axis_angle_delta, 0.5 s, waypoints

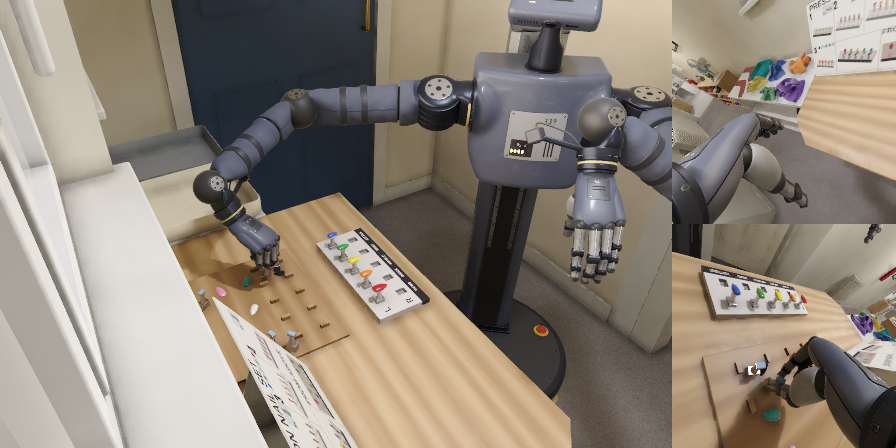R 395 -577 55, 0 0 -100, 20 98 0, 0, tips 15 36 124, 16 56 126, 6 44 68, -10 40 61, -21 40 55. L 527 24 276, 0 0 -100, -100 0 0, 96, tips 15 12 123, 21 -106 124, 4 -106 125, -13 -107 122, -28 -104 102. Base. Camera 1306 -228 873, -79 -16 -59, -18 98 -2

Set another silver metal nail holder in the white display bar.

right position: 0.0 1.0 3.9; rotation: 0.22 0.63 -0.74 0.7; gripper: 0.0; thumb: 0.2 1.1 -0.4; index: 0.2 -1.2 -0.4; middle: 0.0 0.0 -0.4; ring: 0.0 0.1 -0.3; little: 0.0 0.0 -0.2
